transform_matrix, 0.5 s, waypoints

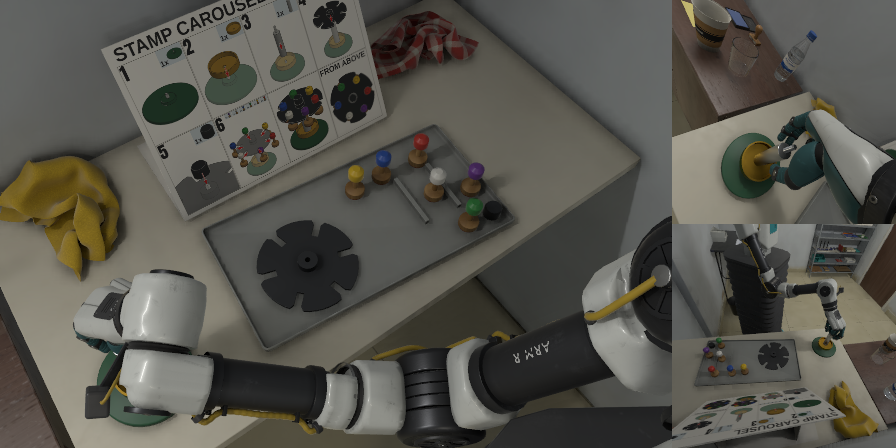R 545 -285 126, -1 0 -100, 90 -44 -1, 37, tips 15 21 124, 24 73 125, 6 73 125, -10 40 63, -22 40 58. Base. Camera 294 -8 885, -3 -52 -85, -100 2 2
matrix: 0.438 0.899 -0.009 0.545 0.899 -0.438 -0.003 -0.285 -0.007 -0.006 -1.000 0.126; gripper: 0.037; thumb: 0.015 0.021 0.124; index: 0.024 0.073 0.125; middle: 0.006 0.073 0.125; ring: -0.010 0.040 0.063; little: -0.022 0.040 0.058
base: 0.000 0.000 0.000

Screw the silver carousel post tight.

matrix: -0.621 0.784 -0.004 0.543 0.784 0.621 0.001 -0.285 0.003 -0.002 -1.000 0.126; thumb: 0.016 0.021 0.124; ring: -0.010 0.040 0.065
